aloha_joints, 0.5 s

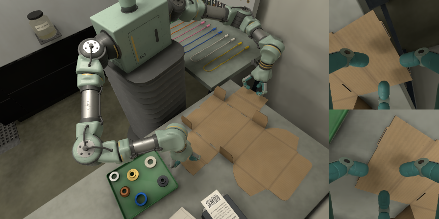R joints 68 43 -84 106 -133 94 125, 465 -177 37, 0 14 -99, 2 99 14, 48, tips 0 -32 133, 28 16 133, -28 16 132. L joints 51 56 -57 95 -136 104 88, 477 351 36, 0 -14 -99, 3 99 -14, 48, tips 0 32 133, 28 -16 133, -28 -16 133. Torso joints 365. Base. Camera 719 -405 869, -49 34 -80, 68 72 -12
[0.881, 0.986, -0.991, 1.654, -2.380, 1.816, 1.530, 0.34, 0.000, 0.032, 0.133, 0.028, -0.016, 0.133, -0.028, -0.016, 0.133, 1.180, 0.747, -1.461, 1.844, -2.319, 1.638, 2.185, 0.34, 0.000, -0.032, 0.133, 0.028, 0.016, 0.133, -0.028, 0.016, 0.132, 0.365, 0.000, 0.000, 0.000]

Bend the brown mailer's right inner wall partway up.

[0.812, 0.961, -0.956, 1.556, -2.315, 1.725, 1.474, 0.34, 0.000, 0.032, 0.132, 0.027, -0.016, 0.132, -0.028, -0.017, 0.133, 1.120, 0.730, -1.468, 1.800, -2.348, 1.583, 2.186, 0.34, 0.000, -0.033, 0.133, 0.028, 0.016, 0.133, -0.028, 0.016, 0.132, 0.365, 0.000, 0.000, 0.000]
